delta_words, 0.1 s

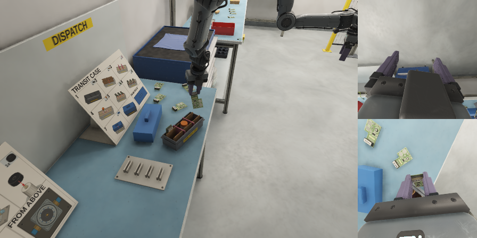R 72 577 911, -6 97 22, 97 0 25, 30. L 954 531 1223, 0 100 0, -50 0 -86, 94. Base. Camera 708, 0 64 77, 100 1 0

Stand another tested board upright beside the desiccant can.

R left 6 up 8 near 13 tipaway 7 ccw 6 tipleft 2 close 5 L right 0
